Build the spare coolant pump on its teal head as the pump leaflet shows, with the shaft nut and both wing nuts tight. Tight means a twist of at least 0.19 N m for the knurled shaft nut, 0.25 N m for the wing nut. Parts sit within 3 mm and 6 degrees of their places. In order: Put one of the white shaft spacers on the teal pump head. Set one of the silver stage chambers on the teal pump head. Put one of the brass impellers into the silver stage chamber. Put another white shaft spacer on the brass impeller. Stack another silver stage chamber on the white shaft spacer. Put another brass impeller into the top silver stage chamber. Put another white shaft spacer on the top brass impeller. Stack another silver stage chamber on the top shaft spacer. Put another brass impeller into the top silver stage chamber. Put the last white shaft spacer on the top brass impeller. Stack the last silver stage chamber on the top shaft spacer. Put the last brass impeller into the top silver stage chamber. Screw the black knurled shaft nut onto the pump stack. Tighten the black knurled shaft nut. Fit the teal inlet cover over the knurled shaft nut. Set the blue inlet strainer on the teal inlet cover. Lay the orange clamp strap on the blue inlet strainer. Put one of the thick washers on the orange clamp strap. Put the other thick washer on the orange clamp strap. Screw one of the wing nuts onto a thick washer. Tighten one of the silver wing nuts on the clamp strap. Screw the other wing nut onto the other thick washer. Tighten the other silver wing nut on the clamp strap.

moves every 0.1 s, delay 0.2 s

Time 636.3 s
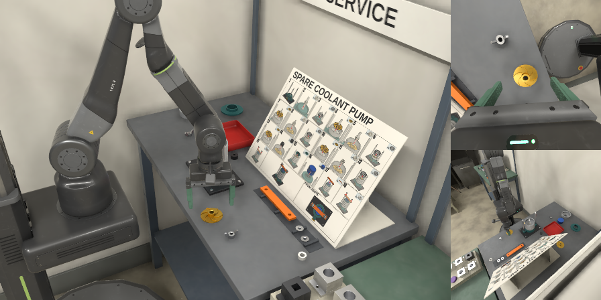C533 R495706498500600500401500488103e459564509

R499511500
R499506500500500500460
R499503500500500500474
hold
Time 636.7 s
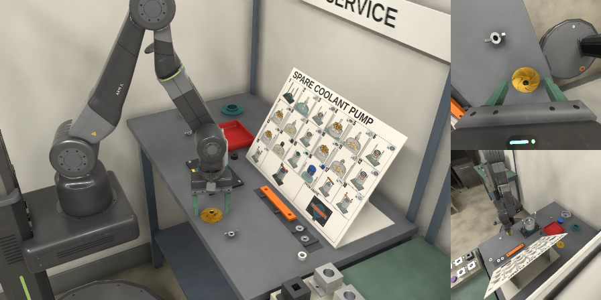C533 R495712498500600500401500488063e464567510

hold
hold
hold
hold
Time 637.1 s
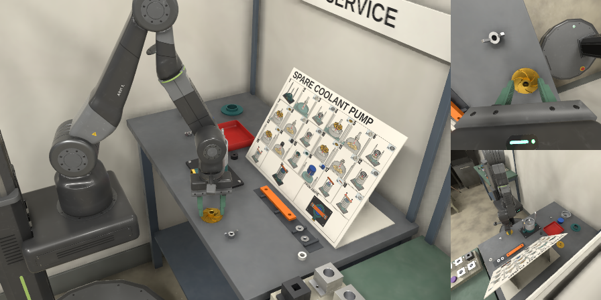C533 R495713498500600500401500488040e465568510

R499499500500500500460
hold
hold
hold
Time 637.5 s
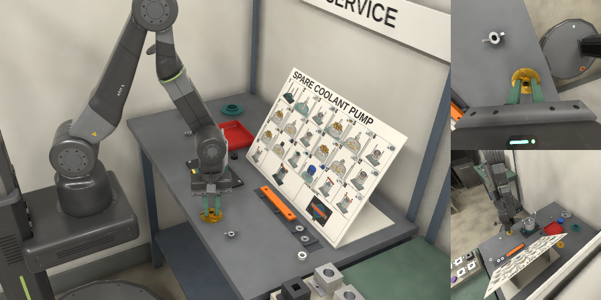C533 R495713498499600500401499488020e464568510

R499496500
R499489500
R497478503
R494467509
R490459516
